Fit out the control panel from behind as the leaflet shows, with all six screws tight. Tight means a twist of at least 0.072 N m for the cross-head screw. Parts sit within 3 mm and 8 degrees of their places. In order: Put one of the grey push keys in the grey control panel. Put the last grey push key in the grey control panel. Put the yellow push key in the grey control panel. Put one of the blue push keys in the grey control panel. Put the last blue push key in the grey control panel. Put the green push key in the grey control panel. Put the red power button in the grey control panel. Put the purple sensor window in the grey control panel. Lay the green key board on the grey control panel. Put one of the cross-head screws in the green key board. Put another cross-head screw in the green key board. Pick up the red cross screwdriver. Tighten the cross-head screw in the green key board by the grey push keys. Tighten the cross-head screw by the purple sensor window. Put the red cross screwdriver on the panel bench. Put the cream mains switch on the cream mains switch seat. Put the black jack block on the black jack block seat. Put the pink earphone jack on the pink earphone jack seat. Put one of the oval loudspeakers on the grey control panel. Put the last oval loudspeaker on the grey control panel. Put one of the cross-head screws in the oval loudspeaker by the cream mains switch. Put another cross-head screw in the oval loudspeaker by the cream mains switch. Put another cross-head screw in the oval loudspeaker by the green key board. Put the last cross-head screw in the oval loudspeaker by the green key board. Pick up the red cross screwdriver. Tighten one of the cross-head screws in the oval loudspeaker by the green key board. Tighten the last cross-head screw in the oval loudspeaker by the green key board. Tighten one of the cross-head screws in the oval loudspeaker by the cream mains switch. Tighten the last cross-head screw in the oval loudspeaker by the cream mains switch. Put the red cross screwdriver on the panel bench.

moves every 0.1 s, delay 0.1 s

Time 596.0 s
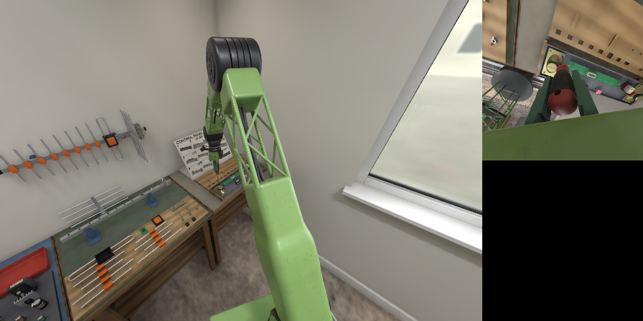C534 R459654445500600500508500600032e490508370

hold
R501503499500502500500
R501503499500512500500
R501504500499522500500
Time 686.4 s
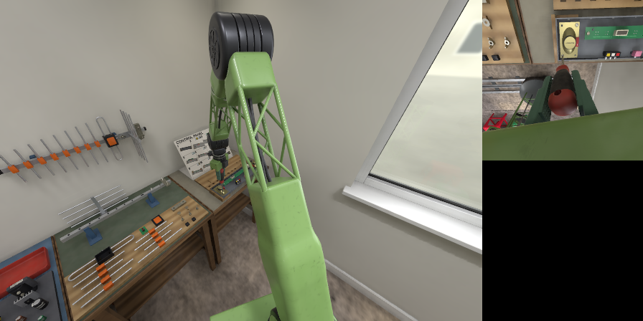C534 R467654424500600500555500583032e495499359

R500504500500526500500
R500503500500527500500
R500503500500527500500
R500503500500526500500
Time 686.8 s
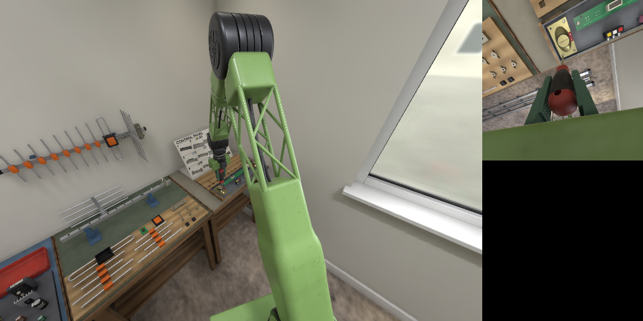C534 R467654424500600500581500559032e495499359

R500503500500526500500
R500504500500526500500
R500504500500526500500
R500503500500527500500
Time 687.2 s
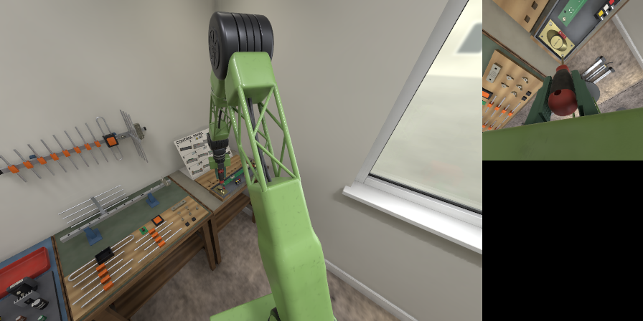C534 R467654424500600501598500518032e495499359

R500503500500527500500
R500503500500526500500
R500504500500526500500
R500504500500526500500
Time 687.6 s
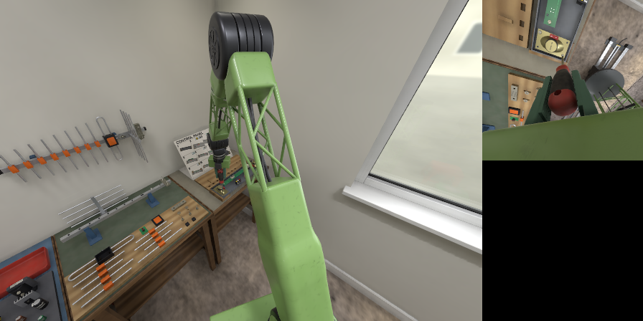C534 R468654424500600501599500483032e495499359

R500503500500526500500
R500503500500526500500
R500503500500527500500
R500504500500527500500
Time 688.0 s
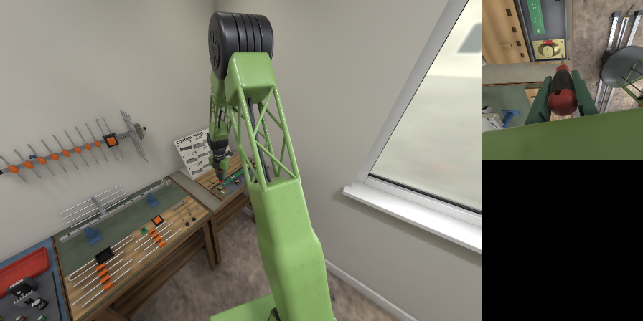C534 R468654424500600501581500442032e495499359

R500504500500526500500
R500503500500526500500
R500503500500526500500
R500503500500526500500
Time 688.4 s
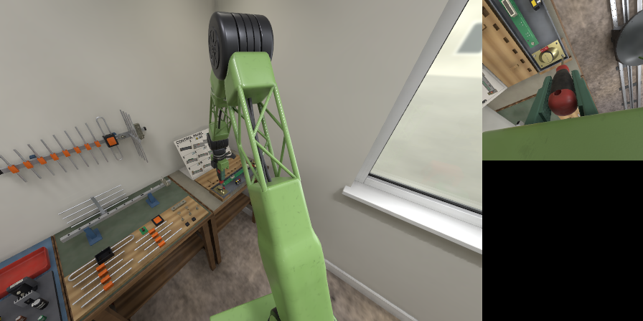C534 R468654424500600501552501415032e495499359

R500504500500526500500
R500504500500527500500
R500503500500527500500
R500503500500526500500
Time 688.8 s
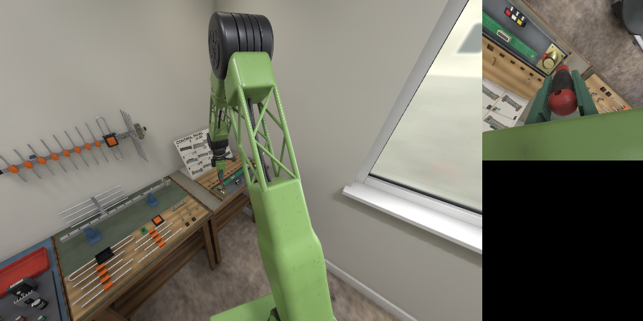C534 R468654424500600501519501402032e494499359

R500504500500526500500
R500502500500522500500
R500499500
R500498500500500500500
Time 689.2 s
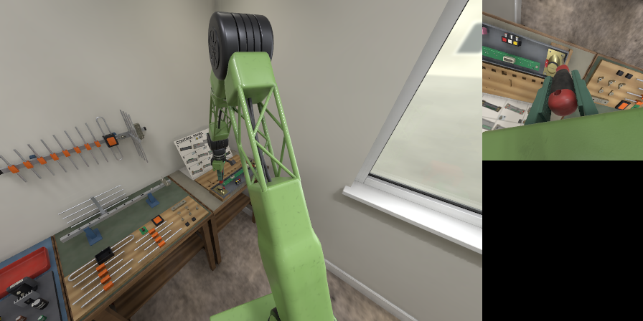C534 R468654424500600501481501402032e495499358

R500498500500496500500
R500499500500497500500
R500499500500498500500
R500498500
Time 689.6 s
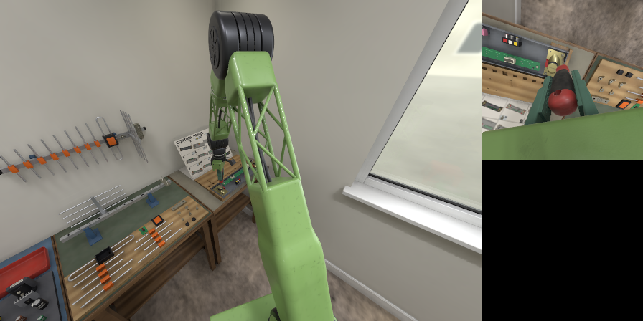C534 R468654424500600501485501401032e495499358

R500498500
R500498500
hold
hold
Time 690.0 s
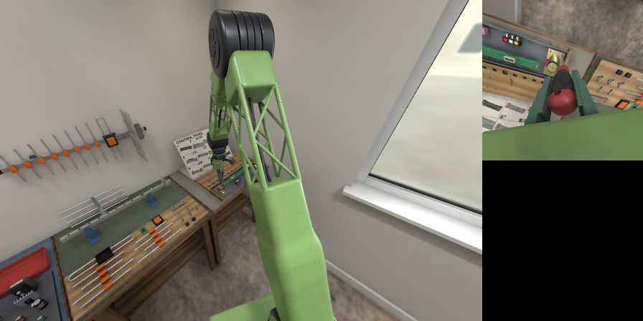C534 R468653424500600501485501401032e495499358

hold
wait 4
R500500500500488500500
R500500500500471500500
R500500501499463500500
